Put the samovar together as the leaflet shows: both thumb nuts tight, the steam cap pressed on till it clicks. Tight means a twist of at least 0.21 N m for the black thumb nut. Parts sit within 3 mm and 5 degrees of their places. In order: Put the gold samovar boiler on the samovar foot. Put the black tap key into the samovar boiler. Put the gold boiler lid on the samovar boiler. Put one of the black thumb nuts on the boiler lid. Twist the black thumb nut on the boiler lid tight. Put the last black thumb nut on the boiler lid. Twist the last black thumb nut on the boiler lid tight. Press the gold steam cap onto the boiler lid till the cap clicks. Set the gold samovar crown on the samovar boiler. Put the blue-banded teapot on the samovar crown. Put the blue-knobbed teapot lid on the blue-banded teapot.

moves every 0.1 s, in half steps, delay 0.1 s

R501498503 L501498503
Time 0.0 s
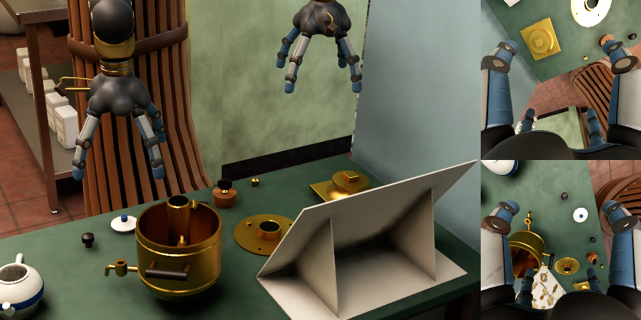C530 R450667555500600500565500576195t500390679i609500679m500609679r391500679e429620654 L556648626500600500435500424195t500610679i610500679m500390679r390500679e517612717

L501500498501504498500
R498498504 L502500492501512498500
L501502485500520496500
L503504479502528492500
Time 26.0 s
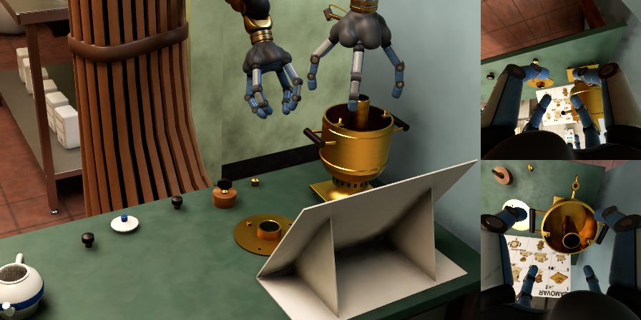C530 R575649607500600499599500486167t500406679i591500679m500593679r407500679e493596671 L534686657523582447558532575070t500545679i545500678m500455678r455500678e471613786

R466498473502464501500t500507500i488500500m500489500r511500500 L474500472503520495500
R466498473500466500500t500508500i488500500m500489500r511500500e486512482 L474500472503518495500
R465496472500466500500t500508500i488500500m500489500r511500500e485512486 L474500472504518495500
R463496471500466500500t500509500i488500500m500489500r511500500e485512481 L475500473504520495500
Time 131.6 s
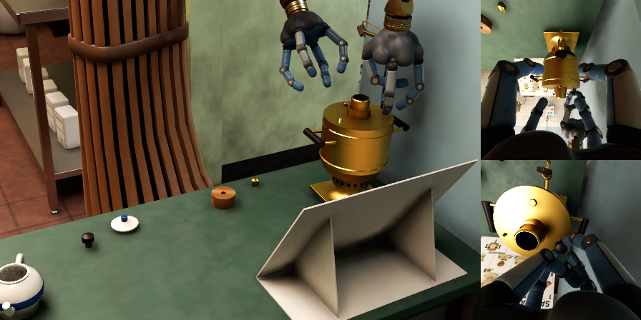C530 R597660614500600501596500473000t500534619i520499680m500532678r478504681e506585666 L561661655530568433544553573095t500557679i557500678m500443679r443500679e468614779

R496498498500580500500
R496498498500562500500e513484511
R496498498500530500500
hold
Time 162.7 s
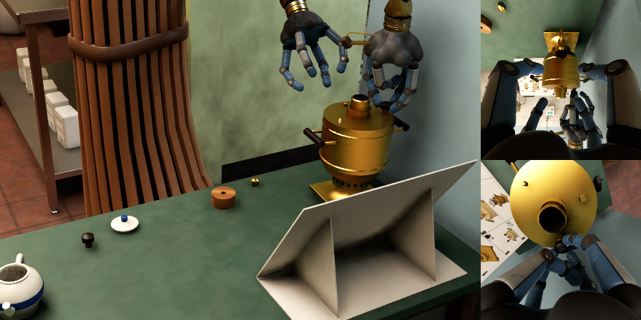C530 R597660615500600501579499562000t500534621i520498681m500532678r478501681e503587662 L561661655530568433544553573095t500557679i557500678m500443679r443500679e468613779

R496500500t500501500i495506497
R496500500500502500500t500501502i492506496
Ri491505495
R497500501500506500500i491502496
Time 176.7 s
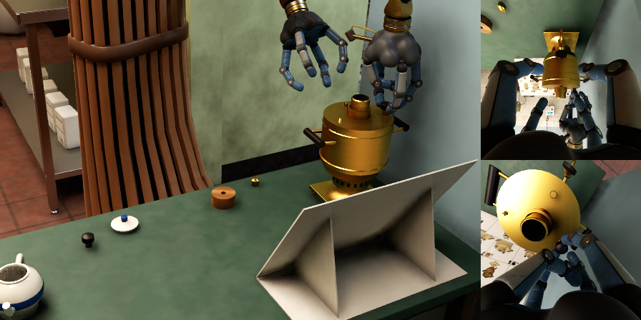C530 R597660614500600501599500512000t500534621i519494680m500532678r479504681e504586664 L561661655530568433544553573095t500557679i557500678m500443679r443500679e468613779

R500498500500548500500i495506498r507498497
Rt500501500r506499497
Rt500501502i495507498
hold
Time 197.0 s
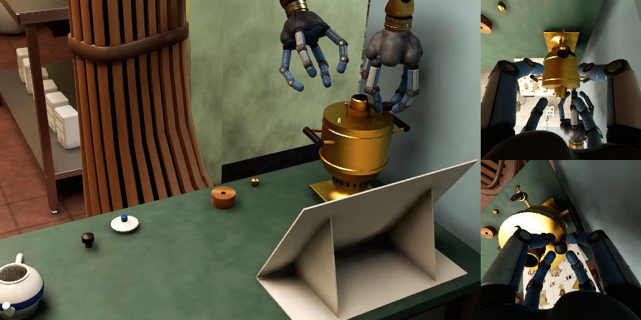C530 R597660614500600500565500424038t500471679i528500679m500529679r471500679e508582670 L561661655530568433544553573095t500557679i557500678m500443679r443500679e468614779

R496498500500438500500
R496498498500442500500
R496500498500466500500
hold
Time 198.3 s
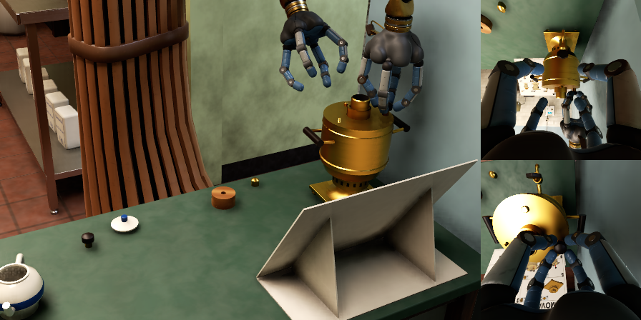C530 R597660614500600500592500460027t500477679i523500679m500524679r475500680e506584667 L561661655530568433544553573095t500557679i557500678m500443679r443500679e468614779

Rt500501500i494500500m500500499
Rt500500499i494500500
Rt500507497i493500496m500490495r509500496
Rt500516492i482500488m500477488r522500489
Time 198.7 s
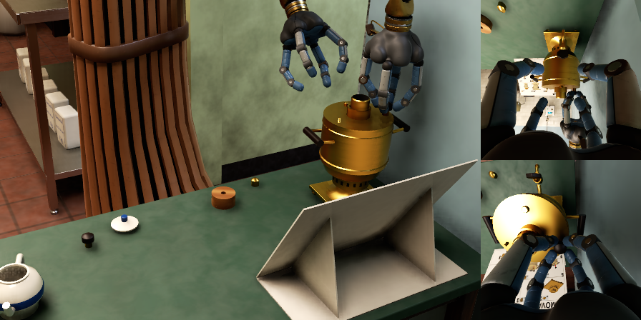C530 R597660614500600500592500460025t500479679i518500680m500523679r474500679e506584667 L561661655530568433544553573095t500557679i557500678m500443679r443500679e468614779

Rt500519489i476500483m500471484r528500484
Rr527500485
Rt500519489i475500484m500472484r528500484
Rt500521488i472500481m500469481r531500482
Rt500523486i469500478m500466478r534500479
R496498500501502498500t500524484i468500476m499464476r535500477
R496498500501510498500
R498498499500518500500
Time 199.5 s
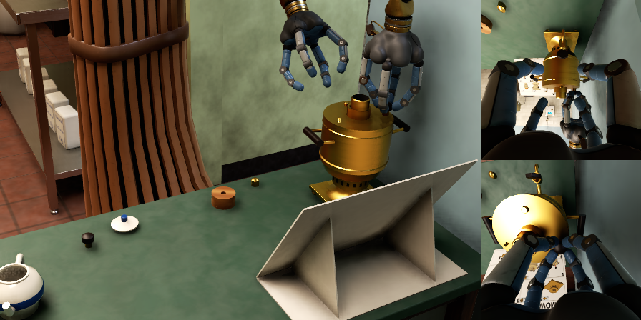C530 R597660614501600500591500459020t500481678i517500678m500521679r477500678e506584667 L561661655530568433544553573095t500557679i557500678m500443679r443500679e468614779

R498498499502520501500
R496496500502522501500
R497498501500524500500t500524485i467503476m496465477r534497478e508490506
R497498501500522500500
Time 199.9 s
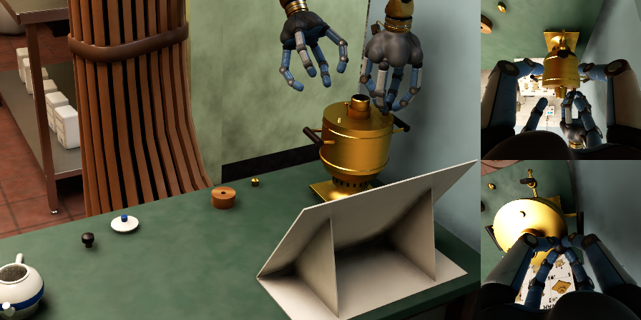C530 R597660614500600501584500446019t500482678i518498678m503521678r478503678e507583667 L561661655530568433544553573095t500557679i557500678m500443679r443500679e468614779

R497498501500512500500i466505476m492465477r533495479
hold
R497498501500502500500
Ri466507475m490465477r533493478
R497498501500504500500
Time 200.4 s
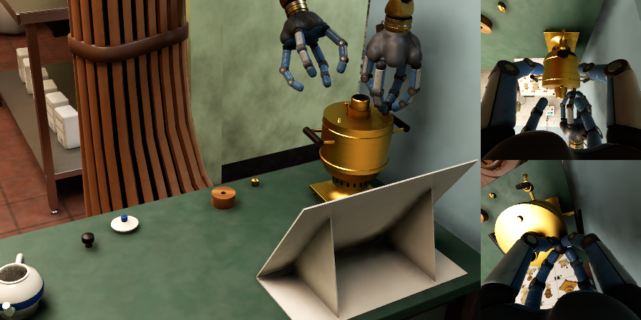C530 R597660614500600500579500438019t500482678i518497678m505520678r478503678e508583669 L561661655530568433544553573095t500557679i557500678m500443679r443500679e468614779

R497498501500510500500
R497498501501518498500i466508475m489465477r533491478
R497498501501520498500
R497498501500522500500i466510476m488465477r533490478
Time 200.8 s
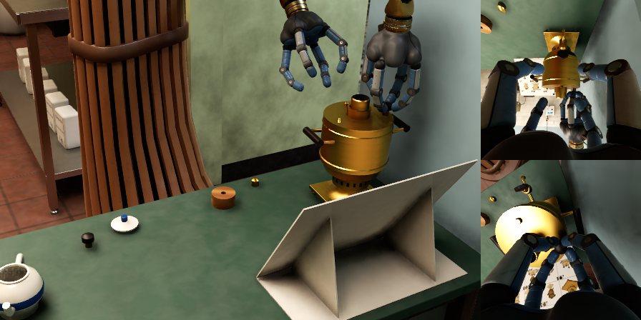C530 R597660614501600500574500433019t500482678i518497678m505520678r478503678e508583669 L561661655530568433544553573095t500557679i557500678m500443679r443500679e468614779

R497496501500522500500
R497496501500520500500t501524485m487465477r533489478
R497496501500514500500t501524485i466511475m486465476r533489477
hold
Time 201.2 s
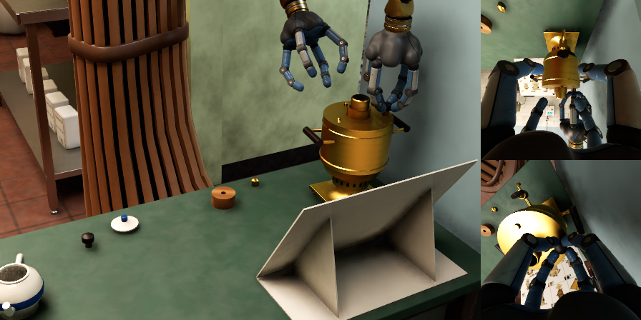C530 R597660614500600500565500424019t500482678i518497678m505520678r478503678e508582670 L561661655530568433544553573095t500557679i557500678m500443679r443500679e468614779

Rt501524485i467512475m485465476r534488477
hold
Rt501518489i473505482m492471482r527495483
Rt500506497i491504496m496490496r510496496
Rt500499500i501500500m500501500r499500500
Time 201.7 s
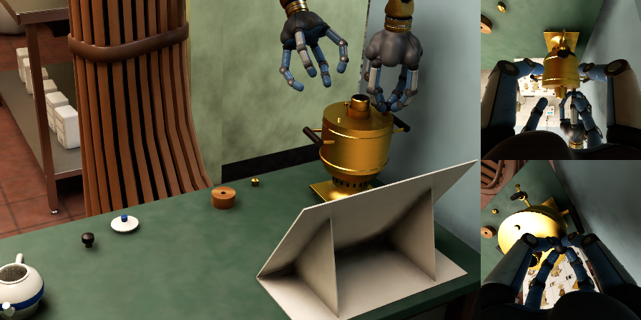C530 R597660614500600500563500423019t500482678i518497678m505521679r478504678e508582670 L561661655530568433544553573095t500557679i557500678m500443679r443500679e468614779

Rt500499500
Rt500499499i501501499m499501499r499499499
Rt500498499i502501499m499501499r499499499
Rt500494500i507501500m498505500r495498500
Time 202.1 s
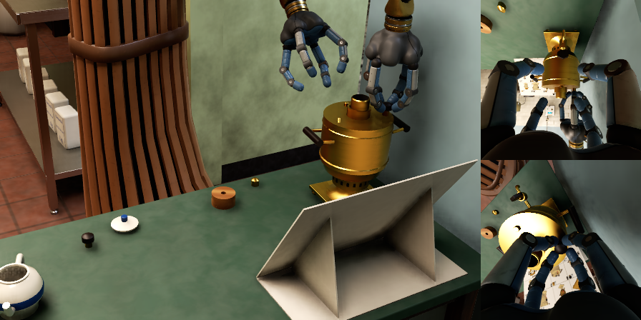C530 R597660614500600500562500422024t500479678i520497678m505523679r475504679e508582670 L561661655530568433544553573095t500557679i557500678m500443679r443500679e468614779

Rt500493501i509502501m496507500r493497500
R497498501i507502501m496505500
Rt500497500m497502500r499498500
Ri501501500r502499500
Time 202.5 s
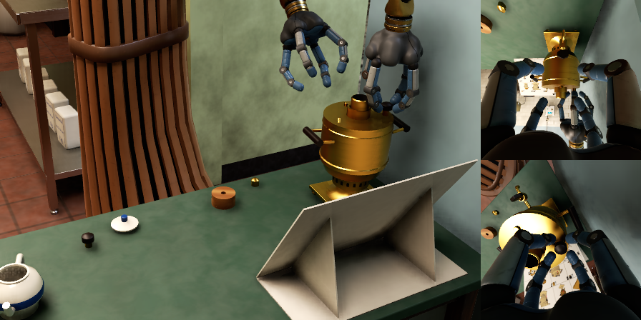C530 R597660614500600500562500422037t500472679i528499679m501529679r469501678e508582670 L561661655530568433544553573095t500557679i557500678m500443679r443500679e468614779

hold
hold
R496482500t500498500i502500500m500502500r498500500
R496462500
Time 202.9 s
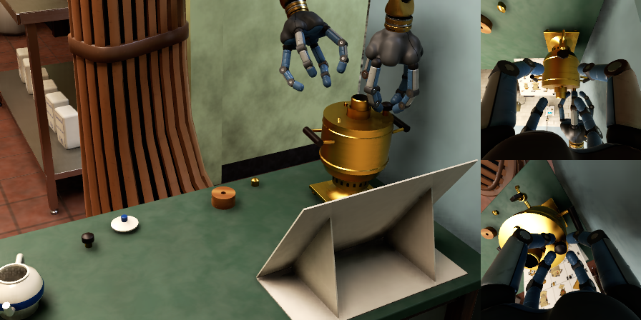C530 R597660614500600500562500422038t500471679i529500679m500529679r471501678e508582670 L561661655530568433544553573095t500557679i557500678m500443679r443500679e468614779

R493440501m500501500
R486430498
R466444488500492500500
R444470478502484501500e481520507
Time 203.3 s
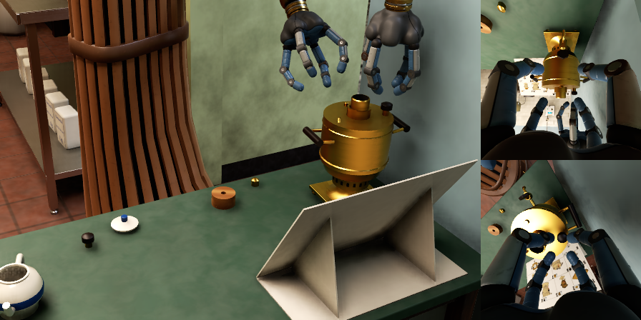C530 R595647614501600500563499422042t500469679i530500679m500531679r469501678e508582672 L561661655530568433544553573095t500557679i557500678m500443679r443500679e468614779

R428488470501478503500e471530501
R421496466501476503500e463536493
R420502468499476502500e460540492
R420504468499476502500
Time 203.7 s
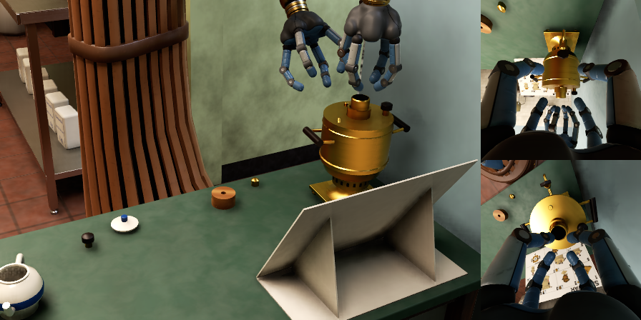C530 R580644608501600500575499434042t500469679i530500679m500531679r469501678e501589674 L561661655530568433544553573095t500557679i557500678m500443679r443500679e468614779

R418502467501476503500
R417502465501476503500
R418504463501476503500
R419506465500476500500
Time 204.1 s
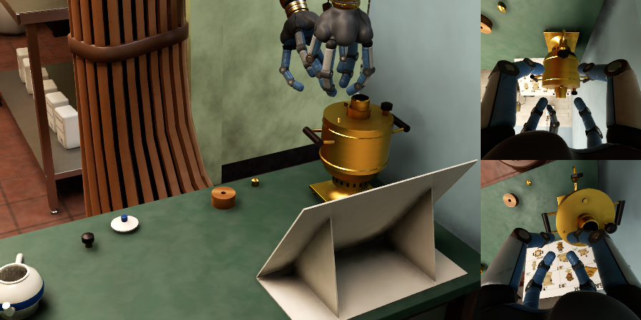C530 R563645601500600500586500449042t500469679i530500679m500531679r469501678e490598671 L561661655530568433544553573095t500557679i557500678m500443679r443500679e468614779

R423512472500478500500
R424520474501478503500e455528487
R423526476501478503500e452526488
R423528476500480500500
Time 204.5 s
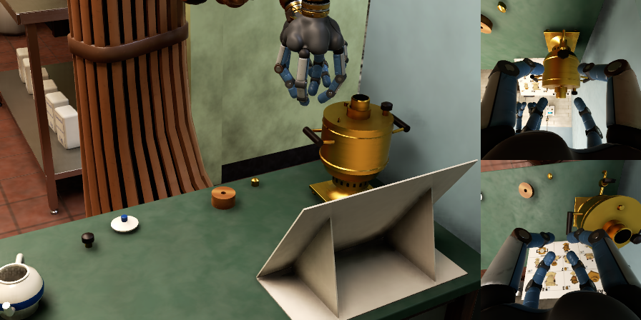C530 R546648594500600500594500465042t500469679i530500679m500531679r469501678e479606668 L561661655530568433544553573095t500557679i557500678m500443679r443500679e468614779

R421526475500480500500
R419526474502478501500
R421526475502478501500
R422528478500480500500
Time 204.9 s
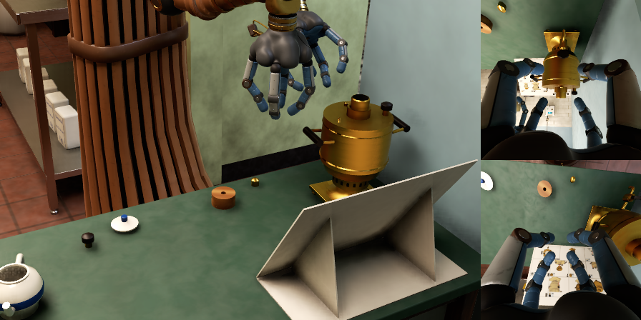C530 R529655589500600500598500481042t500469679i530500679m500531679r469501678e465613665 L561661655530568433544553573095t500557679i557500678m500443679r443500679e468614779

R423528481500480500500
R421528480500480500500
R422526478500480500500
R425524477500478500500
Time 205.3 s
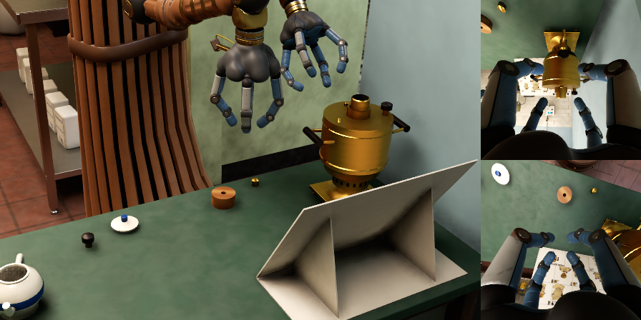C530 R512661584500600500600500496042t500469679i530500679m500531679r469501678e448618661 L561661655530568433544553573095t500557679i557500678m500443679r443500679e469614779

R425526475500478500500
R424526474500480500500
R424526474500480500500
R425526477500478500500
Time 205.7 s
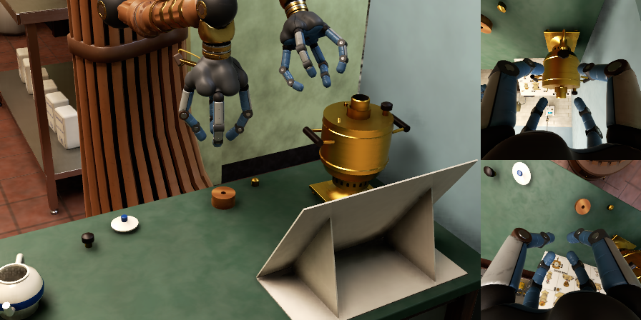C530 R495667578500600500599500513042t500469679i530500679m500531679r469501678e434620658 L561661655530568433544553573095t500557679i557500678m500443679r443500679e469614779

R422526478500478500500
R422526478500480500500e436500489
R424526479500480500500
R425524481500478500500
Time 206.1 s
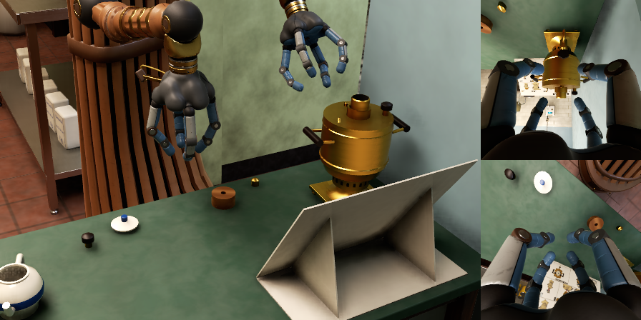C530 R479673573500600500596500529042t500469679i530500679m500531679r469501678e420620657 L560661655530568433544553573095t500557679i557500678m500443679r443500679e469614779

R424524479500480500500
R425526477500480500500
R425528477500478500500
R425528477498478499500
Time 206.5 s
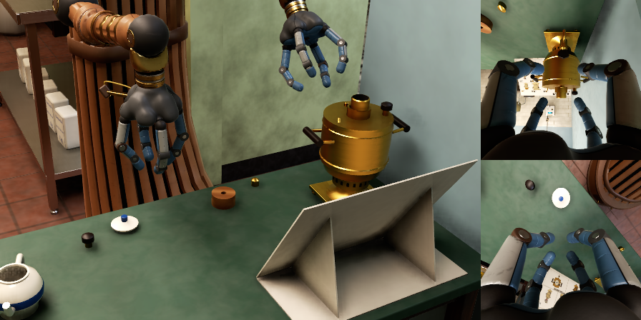C530 R462679568500600501589500545042t500469679i530500679m500531679r469501678e407619655 L560661655530568433544553573095t500557679i557500678m500443679r443500679e469614779

R424528479498480499500
R423528481500480500500
R425530480500480500500e447486490
R432536480498480499500e452484490
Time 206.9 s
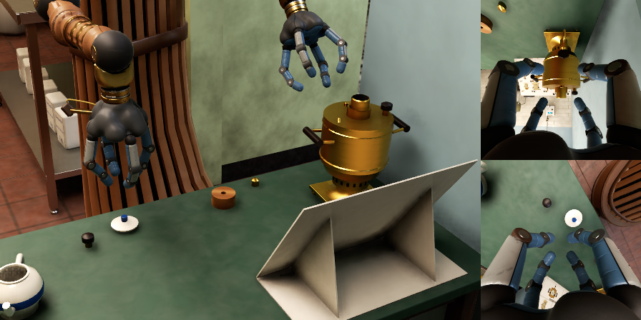C530 R445686563500600501581500559042t500469679i530500679m500531679r469501678e396617654 L560661655530568433544553573095t500557679i557500678m500443679r443500679e469614779

R443548484498482499500
R453560486498484499500
R456564485497484501500
R458562486498484499500
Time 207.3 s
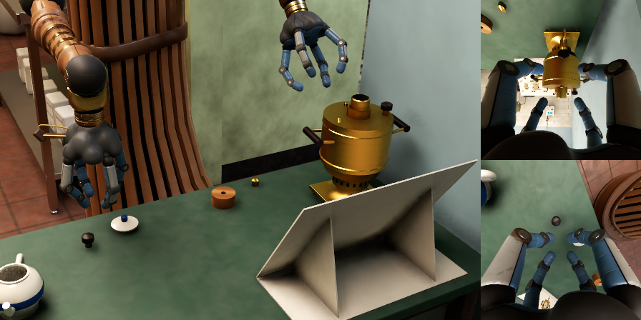C530 R433698559500600501572499569042t500469679i530500679m500531679r469501678e389614652 L560661655530568433544553573095t500557679i557500678m500443679r443500679e469614779

R465552490498486499500
R477536493497490501500
R490516497
R497502501
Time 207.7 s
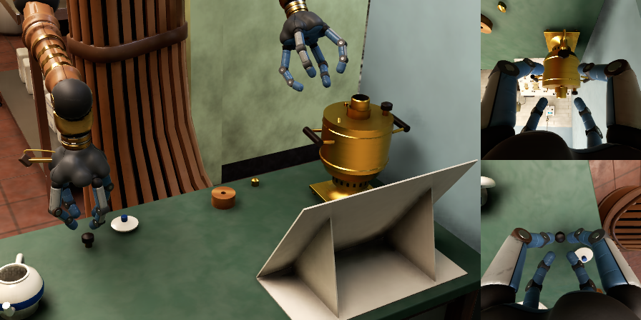C530 R426709557500600500565500576042t500469679i530500679m500531679r469501678e386613649 L560661655530568433544552573095t500557679i557500678m500443679r443500679e469614779

hold
hold
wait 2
R501498503
R504498506
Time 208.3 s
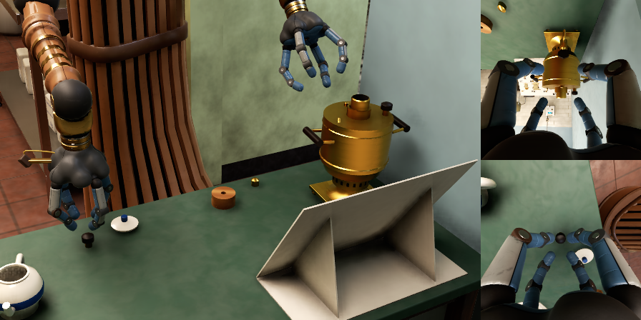C530 R426709556500600500565500576042t500469679i530500679m500531679r469501678e386613649 L560661655530568433544553573095t500557679i557500678m500443679r443500679e469614779

hold
R501498503
hold
hold
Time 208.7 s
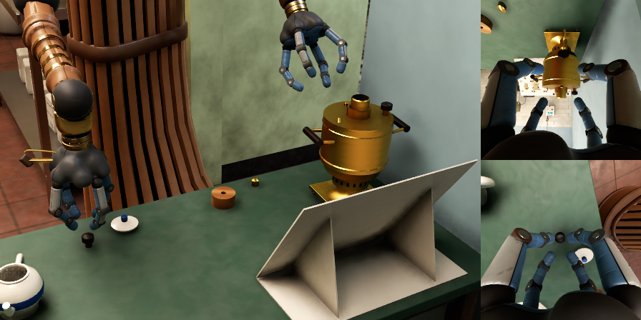C530 R426709557500600500565500576042t500469679i530500679m500531679r469501678e386613649 L560661655530568433544553573095t500557679i557500678m500443679r443500679e469614779

Rm500496500
Rm500491496
Rm500491496
Rm500491496
Rm500492496
